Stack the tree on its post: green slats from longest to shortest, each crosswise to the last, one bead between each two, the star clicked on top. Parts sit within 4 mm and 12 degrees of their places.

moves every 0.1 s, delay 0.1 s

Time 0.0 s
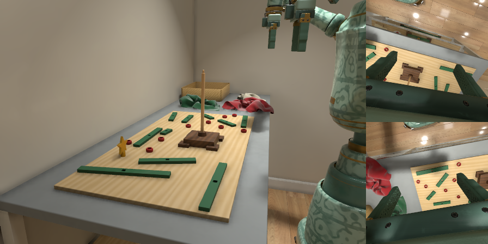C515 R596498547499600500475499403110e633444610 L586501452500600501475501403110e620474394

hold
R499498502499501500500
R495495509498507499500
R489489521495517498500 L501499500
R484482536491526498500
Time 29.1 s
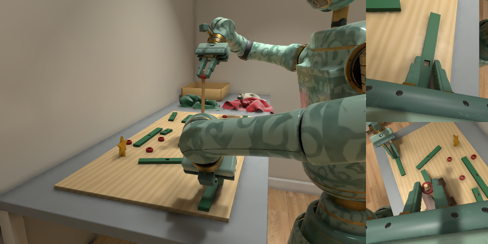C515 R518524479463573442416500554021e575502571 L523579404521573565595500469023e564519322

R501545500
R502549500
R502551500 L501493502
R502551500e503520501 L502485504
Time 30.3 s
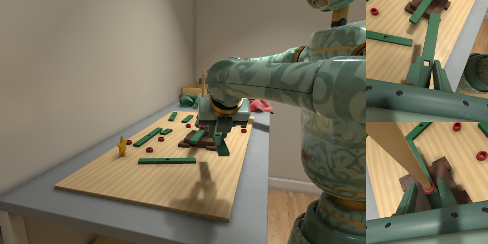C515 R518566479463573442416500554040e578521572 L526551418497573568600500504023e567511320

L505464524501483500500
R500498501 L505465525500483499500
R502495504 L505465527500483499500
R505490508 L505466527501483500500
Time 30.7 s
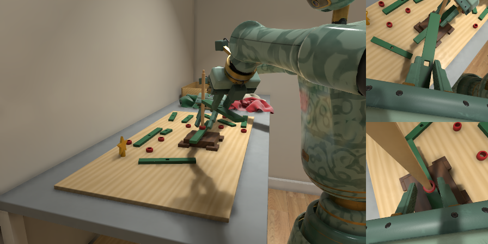C515 R518565480464573442416500554040e578520572 L528534431478574564595500533023e559502326

R509485516 L505466528501482500500
R511483524 L505468529501482500500e474467535
R505488532 L505470531500483500500e475463540
R497495538 L504471532500483500500e479461545
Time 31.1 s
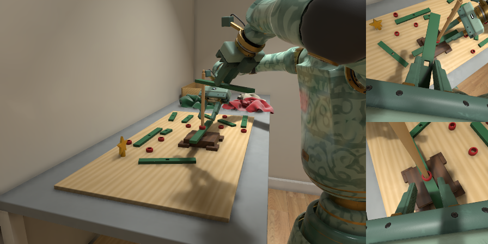C515 R522559490463573442416500554040e588516578 L530520443462573556582500557023e547489341

R491503541 L503474534500482500500
R489508543500501500500 L502478537500482500500
R489509544 L501483539501483501500
R489510544 L500488540501483501500
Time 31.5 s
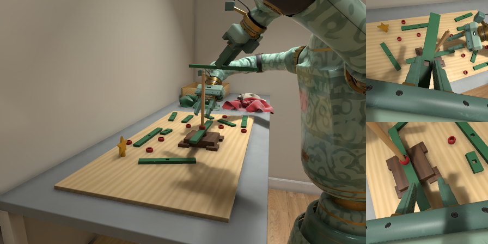C515 R518562509463573442416500554040e597516582 L531510459448573544564500577023e541472365

R489511543 L499493541500483500500
R489510542 L498498541500483500500
R490510540 L497502540501484501500
R490509536 L498505536501485501500
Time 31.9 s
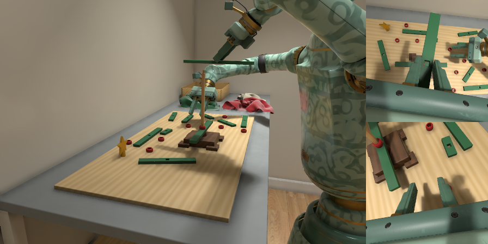C515 R513567528463573442416501554040e601517583 L530509478438573528542500591023e543464393

R493506525 L499507524500489501500
R496503515 L499507513500494500500
R498501507 L499504504501498500500
hold
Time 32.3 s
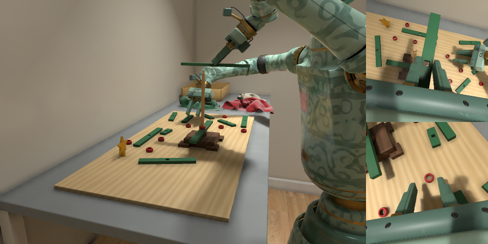C515 R511569536463573442416501554040e601517583 L530512485435573521531500595023e546464404

L501500499500500500500
hold
R500500498 L500500500
R496505493e494499498 L494500497
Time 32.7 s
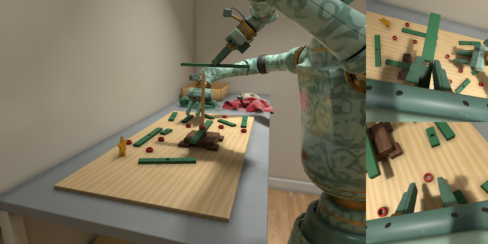C515 R511569536463573442416500554040e601517583 L530512485435573521531500595023e546464404

R493509487 L488500493500499500500
R492511487 L484501490
R494513489 L483502490
R495512492 L487503492
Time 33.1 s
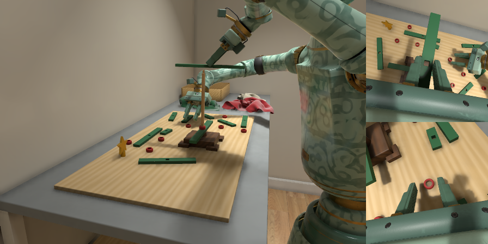C515 R508573531463573442416501554040e597518581 L524513482435573521530499595023e544465402

R497511494 L492504495
R499509496 L496505498
R499506498 L499505499499499500500
R500504499 L501505500
